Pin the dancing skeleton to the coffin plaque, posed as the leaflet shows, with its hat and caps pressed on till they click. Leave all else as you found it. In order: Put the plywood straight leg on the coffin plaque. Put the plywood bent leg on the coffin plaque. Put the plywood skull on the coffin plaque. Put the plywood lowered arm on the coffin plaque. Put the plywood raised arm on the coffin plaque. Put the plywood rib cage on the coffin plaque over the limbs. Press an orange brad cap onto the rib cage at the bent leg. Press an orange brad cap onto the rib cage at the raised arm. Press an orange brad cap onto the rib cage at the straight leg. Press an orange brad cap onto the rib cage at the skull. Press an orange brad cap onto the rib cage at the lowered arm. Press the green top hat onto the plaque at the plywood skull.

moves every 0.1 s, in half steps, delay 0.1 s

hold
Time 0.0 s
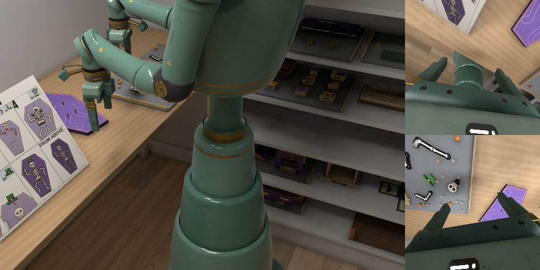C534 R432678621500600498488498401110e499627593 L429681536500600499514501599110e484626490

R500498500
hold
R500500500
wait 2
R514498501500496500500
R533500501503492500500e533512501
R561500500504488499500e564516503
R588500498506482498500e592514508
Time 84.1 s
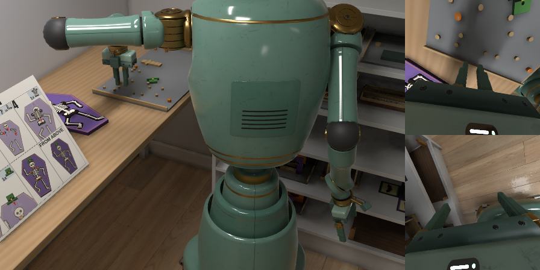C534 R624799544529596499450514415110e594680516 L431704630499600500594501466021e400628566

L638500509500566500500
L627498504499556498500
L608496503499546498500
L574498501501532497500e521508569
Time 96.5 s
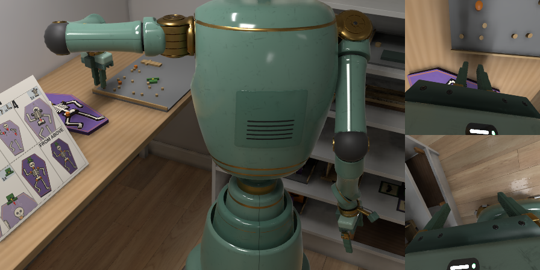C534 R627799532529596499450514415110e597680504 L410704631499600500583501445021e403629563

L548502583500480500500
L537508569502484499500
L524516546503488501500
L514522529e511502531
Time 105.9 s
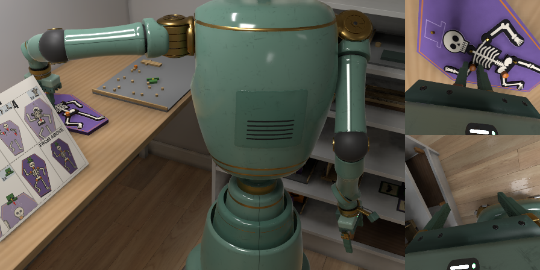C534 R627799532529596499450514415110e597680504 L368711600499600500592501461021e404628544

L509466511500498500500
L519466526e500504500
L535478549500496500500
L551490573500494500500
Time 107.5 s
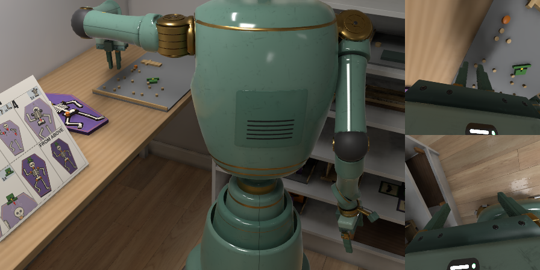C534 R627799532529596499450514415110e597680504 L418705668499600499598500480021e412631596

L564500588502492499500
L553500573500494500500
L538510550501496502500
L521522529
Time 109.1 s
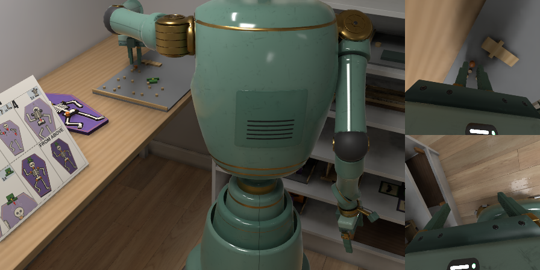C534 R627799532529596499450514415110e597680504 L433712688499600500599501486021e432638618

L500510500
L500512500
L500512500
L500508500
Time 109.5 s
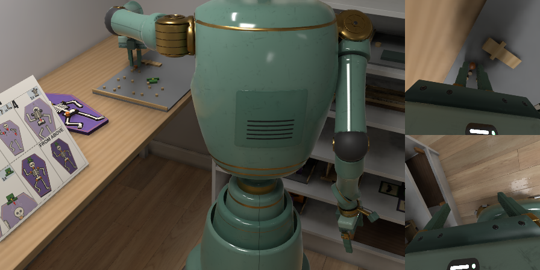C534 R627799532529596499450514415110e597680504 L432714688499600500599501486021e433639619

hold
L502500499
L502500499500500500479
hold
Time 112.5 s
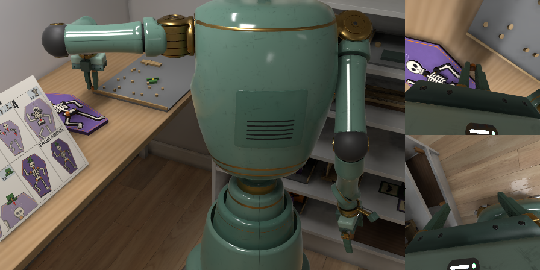C534 R627799532529596499450514415110e597680504 L401704621499600500599501486013e403628554

L457500409
L464500424
L477502447
L486504467
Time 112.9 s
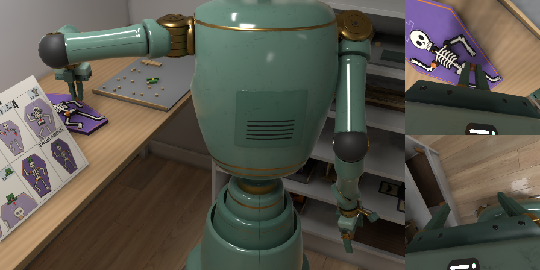C534 R627799532529596499450514415110e597680504 L392704603499600500599501486013e405627536

L495514482
L499520494
L500514500
L500506500
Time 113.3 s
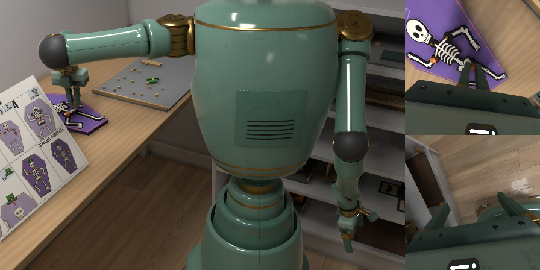C534 R627799532529596499450514415110e597680504 L391707599499600499599501486013e406627533

hold
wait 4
L500502500
L501506497502500499500
L501508497
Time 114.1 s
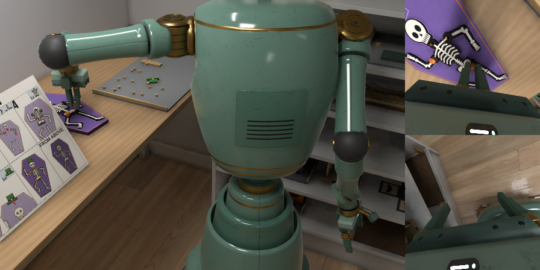C534 R627799532529596499450514415110e597680504 L391708599499600500599501486013e406627534

L499508498
L499510498
L500510500e500508500
L500510500
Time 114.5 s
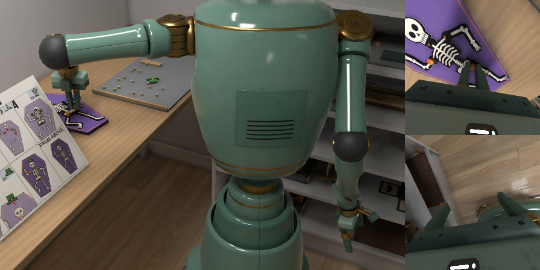C534 R627799532529596499450514415110e597680504 L391710599499600500599501486013e406627534

L500510500
L502510499
L502512499
L502514499
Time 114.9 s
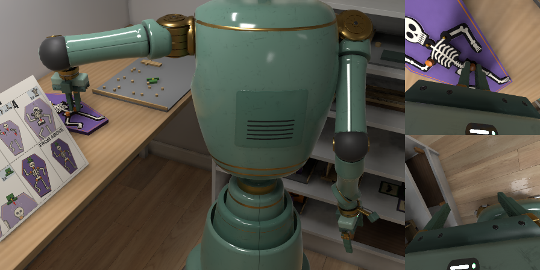C534 R627799532529596499450514415110e597680504 L391712599499600501599501486013e406628534

hold
L501510497
L501506497
L499502498
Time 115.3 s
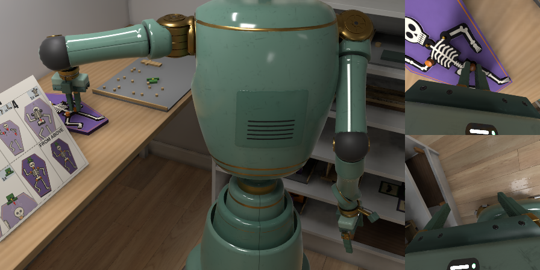C534 R627799532529596499450514415110e597680504 L391712599499600501599501486013e406628534

L499498498
L499496498
hold
hold
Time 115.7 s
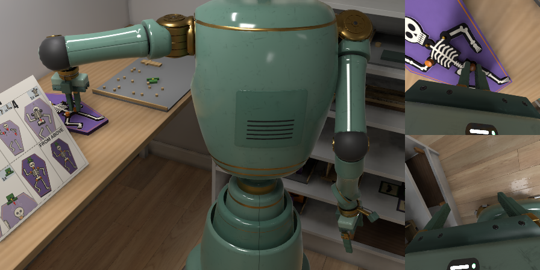C534 R627799532529596499450514415110e597680504 L391712599499600500599501486013e406628534

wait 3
L500500500
L502502499500500500514
L502500499500500500508
hold
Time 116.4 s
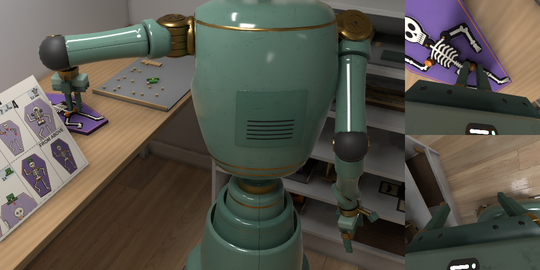C534 R627799532529596499450514415110e597680504 L391712599499600500599501486027e406628534

hold
L500498500
L500488500
L501476502
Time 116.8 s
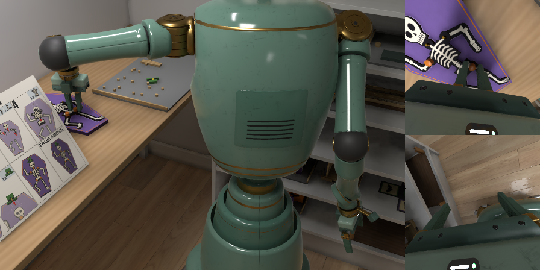C534 R627799532529596499450514415110e597680504 L391712599499600500599501486021e406628534

L510466510
L520464523500502500500
L535476545500506500500
L549492562500510500500e486506552
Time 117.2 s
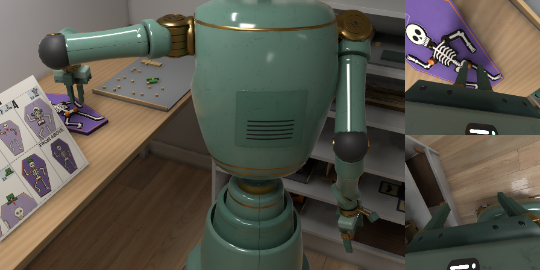C534 R627799532529596499450514415110e597680504 L394705602499600501599501485021e406627534

L564500581500512500500e483512567
L573500592500514500500
L577500599500514500500
L578500601500514500500
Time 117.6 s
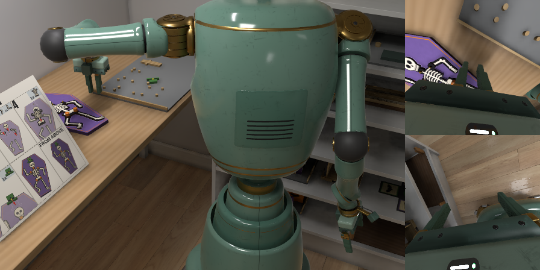C534 R627799532529596499450514415110e597680504 L408705620499600500597501476021e403628548

L579498602500514500500
L581496601500516500500
L582496600502516499500
L580498600502514499500
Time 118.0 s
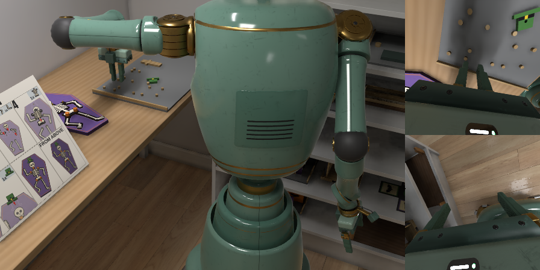C534 R627799532529596499450514415110e597680504 L425704641499600500594501465021e404630572

L581500599503514501500e540502611
L581502599501514502500
L581500599500514500500
L580500600502514499500
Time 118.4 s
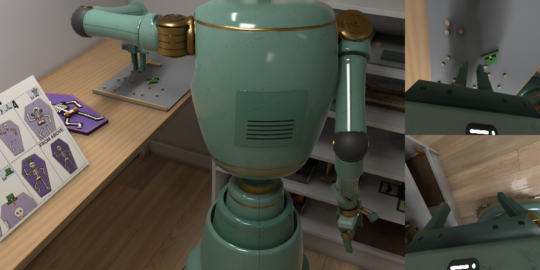C534 R627799532529596499450514415110e597680504 L442705662499600500590501456021e412631596

L578498601502514499500
L578498601503514501500
L577496599503514501500
L573496596503514501500
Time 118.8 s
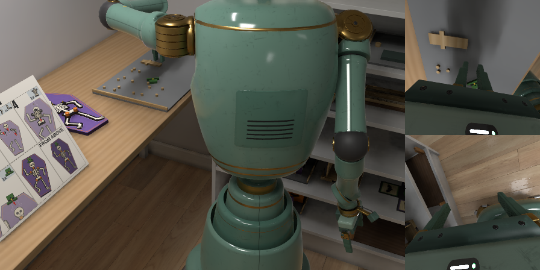C534 R627799532529596499450514415110e597680504 L459705683499600500585500447021e429633617

L564496583503514501500
L553498569503510501500
L535498549503506501500
L520500530503504501500
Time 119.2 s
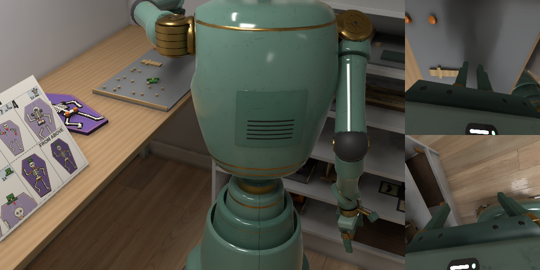C534 R627799532529596499450514415110e597680504 L473704700499600500580500440021e452636630

L505500513
hold
hold
L498498501500500500500
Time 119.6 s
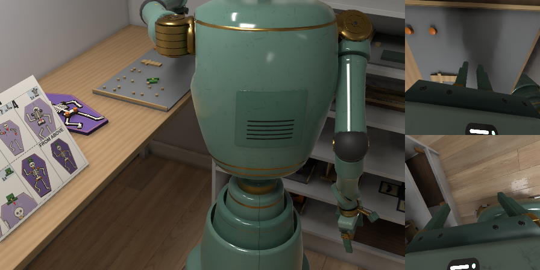C534 R627799532529596499450514415110e597680504 L474704702499600501579501439021e459637633

hold
B502501500
B505504500
B510508500
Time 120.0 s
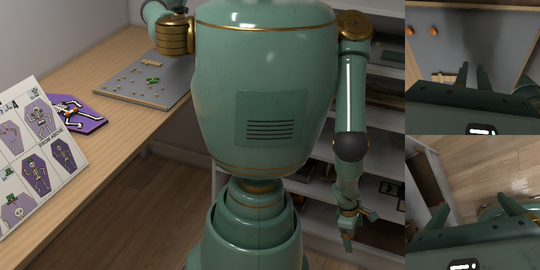C534 R626799533529596499450514415110e596680504 L474704703499600501579501439021e460637633

B516513500
B521517500
B525520500
B528521500
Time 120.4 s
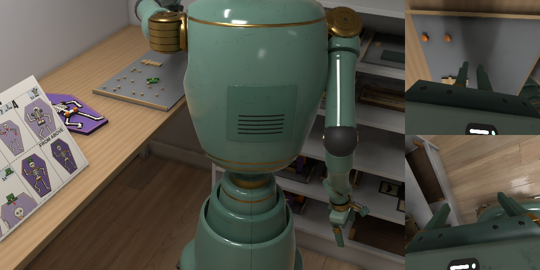C534 R620799540529596499450514415110e591680510 L468704710499600501579501439021e454637639

B530523500
B530524500
B529523500
B528522500
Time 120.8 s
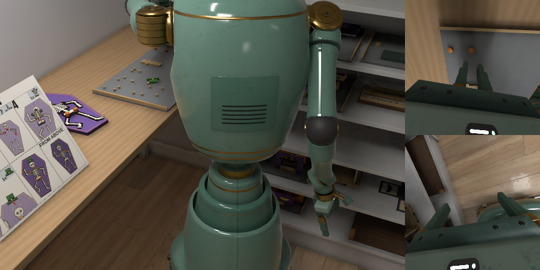C534 R610799552529596499450514415110e581680522 L458704723499600500579501439021e445637651

B525519500
B521516500
B516512500
B511508500
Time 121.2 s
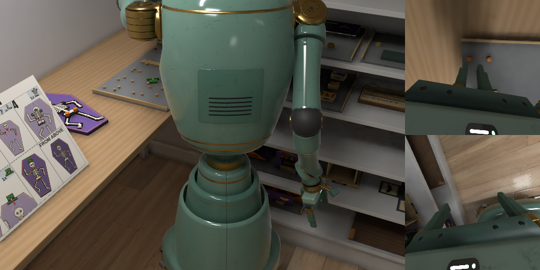C534 R602799562529596499450514415110e573680533 L450704732499600500579501439021e436637662

hold
hold
hold
hold
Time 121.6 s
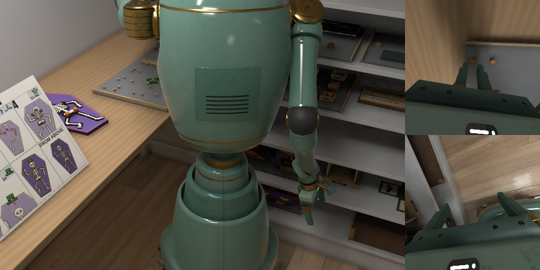C534 R601799564529596499450514415110e571680535 L449704734499600500579501439021e434637664

hold
L501512497
L501526495
L501532495
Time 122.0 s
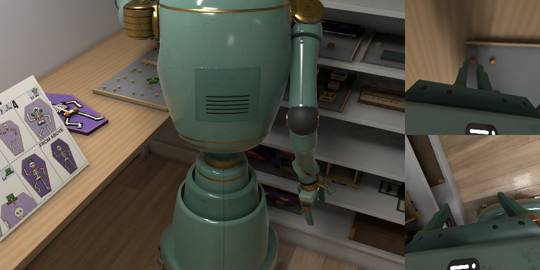C534 R601799564529596499450514415110e571680535 L449706734499600500579501439021e434637664

L502530496
L502518499
hold
L500498500
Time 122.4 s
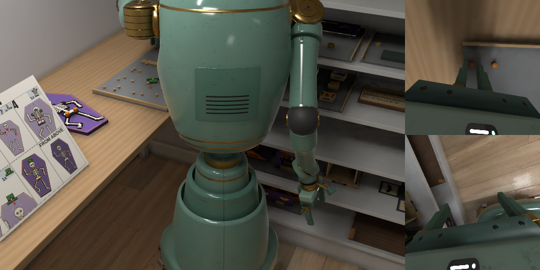C534 R601799564529596499450514415110e571680535 L449711733499600500579501439021e435640664

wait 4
L499502498
L499508498
L499510498
L500512500
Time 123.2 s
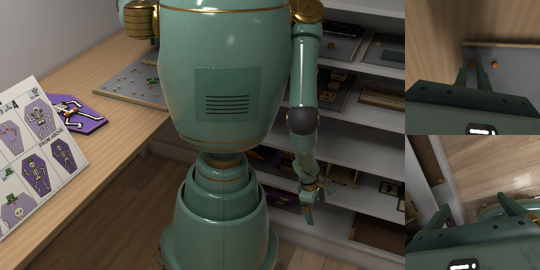C534 R601799564529596499450514415110e571680535 L449712733499600500579501439021e435641664

L500512500
L499512498
L499508498
L499504498
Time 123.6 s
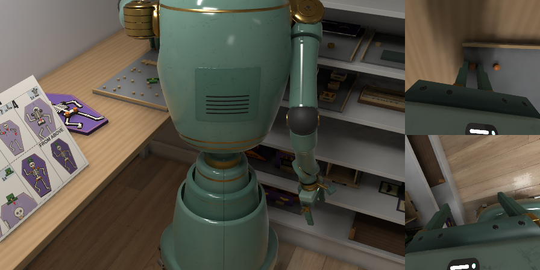C534 R601799564529596499450514415110e571680535 L449715733499600500579501439021e436642664

L500502500
hold
hold
hold
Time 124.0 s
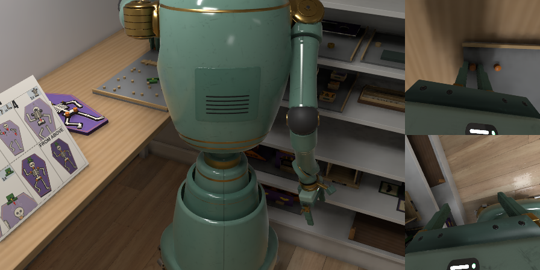C534 R601799564529596499450514415110e571680535 L448715733499600500579501439021e436643664

L500498500500500500479
hold
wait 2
L499498498
L501494497
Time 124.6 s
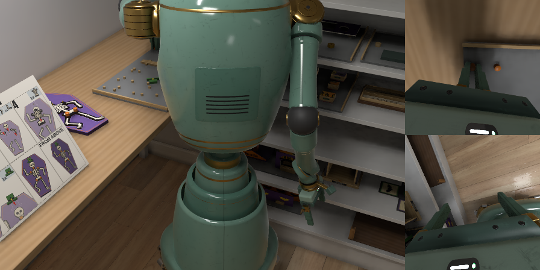C534 R601799564529596499450514415110e571680535 L449715733499600500579501439012e437643664

L502492499
hold
hold
hold
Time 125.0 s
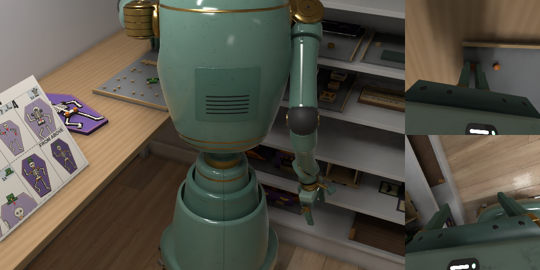C534 R601799564529596499450514415110e571680535 L449714733499600500579501439012e436642664

L499488498
L499474498
L495458491
L487452482
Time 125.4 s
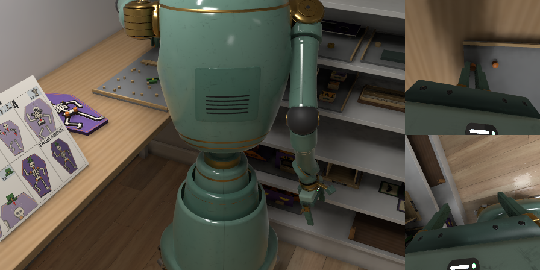C534 R601799564529596499450514415110e571680535 L449711733499600501579501439012e434641664

L474462462
L464482440e408478460
L448496417e391480442
L435500399
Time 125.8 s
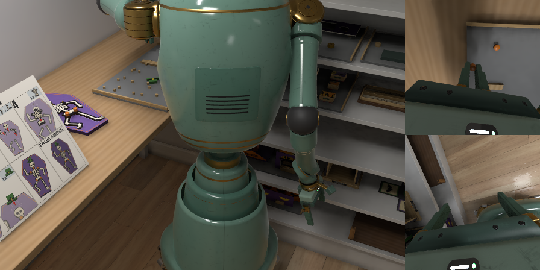C534 R601799564529596499450514415110e571680535 L443704724499600501579502439012e419636659

L428500387
L427498385
L426498383
L427498385
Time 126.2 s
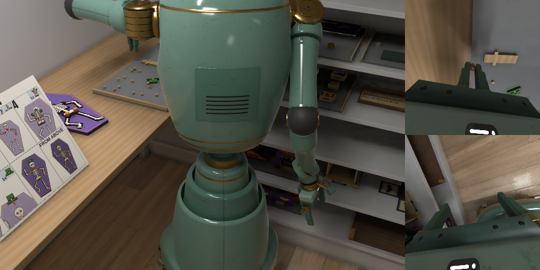C534 R601799564529596499450514415110e571680535 L428704701499600502579502439012e396633641

L430500386
L430504386
L430504386
L428502387
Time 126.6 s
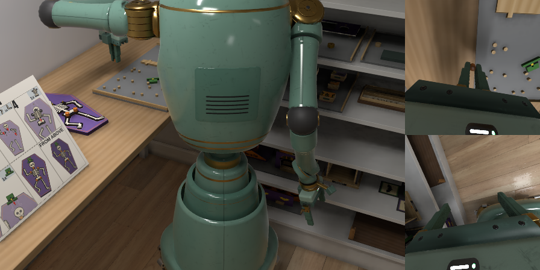C534 R601799564529596499450514415110e571680535 L413704677499600501579501439012e382632617

L429498388
L429496388
L428498389
L427498388e511484374
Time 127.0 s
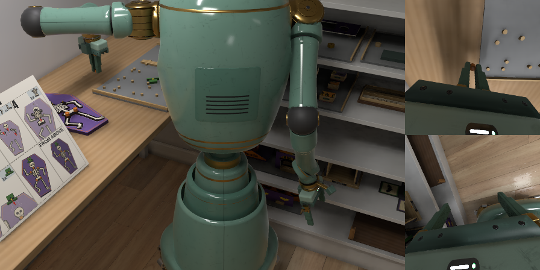C534 R601799564529596499450514415110e571680535 L398704653499600501579501439012e377628591

L428500387e522488377
L429502384e532486378
L427504385500500500500e541490389
L430502390e545494401
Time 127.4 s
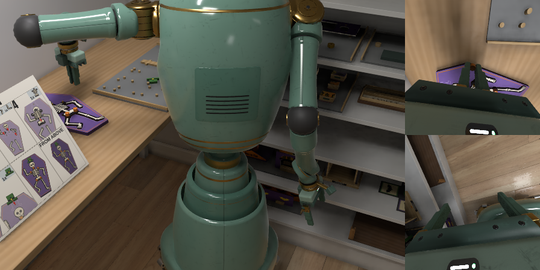C534 R601799564529596499450514415110e571680535 L383704629500600501579501439012e381625564

L438502404e542496421
L447500420e535498441
L463502443
L478506466
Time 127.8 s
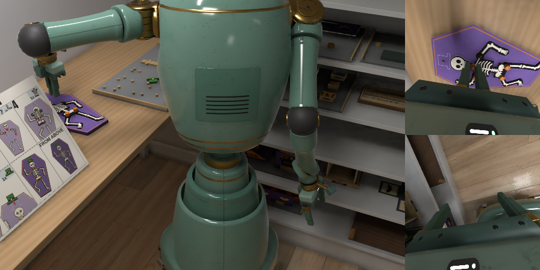C534 R601799564529596499450514415110e571680535 L370705610500600501579501439012e390624546

L492512486
L499516498
L501514502
L501508502
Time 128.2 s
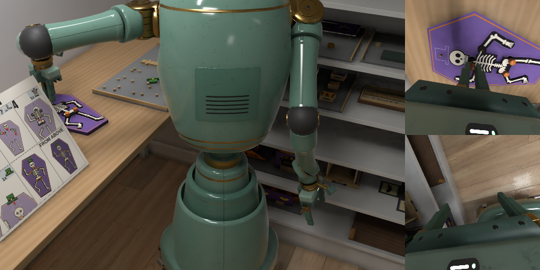C534 R601799564529596499450514415110e571680535 L369707608500600501579501439012e391625544

hold
hold
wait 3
L500502500
L501506502
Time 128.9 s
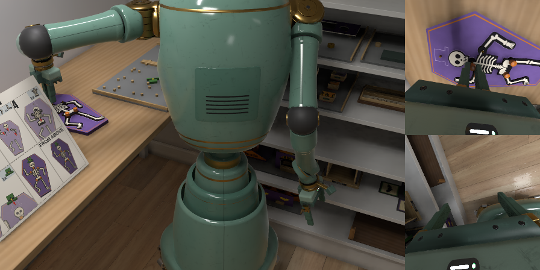C534 R601799564529596499450514415110e571680535 L369708608499600501579501439012e391625545

L502508503
L501510502
L498508501
L498508501
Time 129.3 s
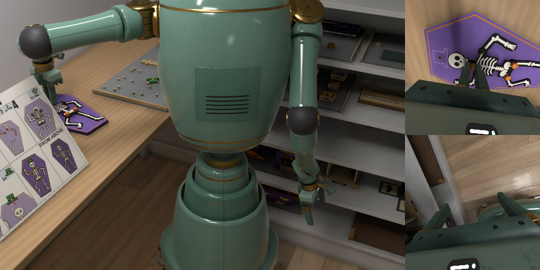C534 R601799564529596499450514415110e571680535 L369710608500600501579501439012e390626545

L500510500
L500510500e500510500
L500508500
L502512499
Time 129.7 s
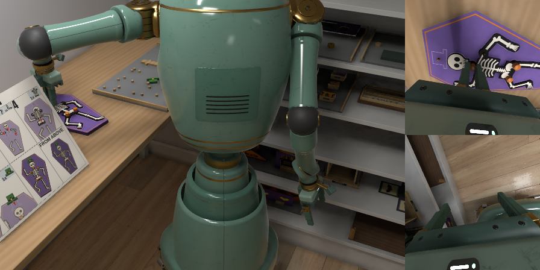C534 R601799564529596499450514415110e571680535 L369712608499600501579501439012e390627546

L502514499
hold
L502510499
L502506499
